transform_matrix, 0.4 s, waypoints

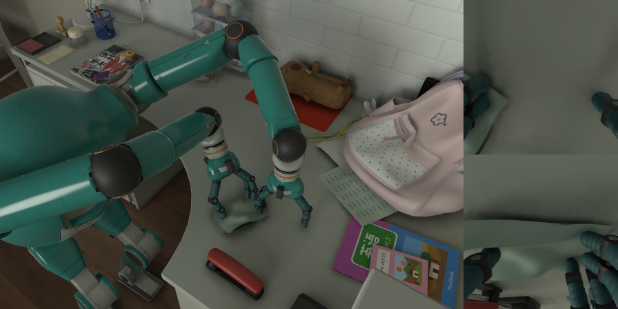R 428 222 25, 49 -16 -86, 25 97 -4, 77, tips 0 -48 146, 12 45 146, -12 47 147. L 541 264 21, 6 -6 -100, 99 12 6, 99, tips 0 59 146, 12 -57 147, -12 -58 147. Camera 754 -259 829, -40 56 -73, 82 57 -1
right matrix: -0.833 0.251 0.493 0.428 0.197 0.967 -0.160 0.222 -0.517 -0.036 -0.855 0.025; gripper: 0.077; thumb: 0.000 -0.048 0.146; index: 0.012 0.045 0.146; middle: -0.012 0.047 0.147
left matrix: -0.120 0.991 0.063 0.541 0.991 0.124 -0.055 0.264 -0.062 0.056 -0.996 0.021; gripper: 0.099; thumb: 0.000 0.059 0.146; index: 0.012 -0.057 0.147; middle: -0.012 -0.058 0.147

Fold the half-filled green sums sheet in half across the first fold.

right matrix: -0.839 0.243 0.487 0.427 0.181 0.969 -0.170 0.223 -0.513 -0.054 -0.857 0.020; gripper: 0.083; thumb: 0.000 -0.051 0.145; index: 0.012 0.051 0.147; middle: -0.012 0.048 0.147
left matrix: -0.117 0.989 0.088 0.542 0.991 0.122 -0.054 0.266 -0.064 0.081 -0.995 0.013; gripper: 0.084; thumb: 0.000 0.058 0.146; index: 0.012 -0.047 0.149; middle: -0.012 -0.057 0.147
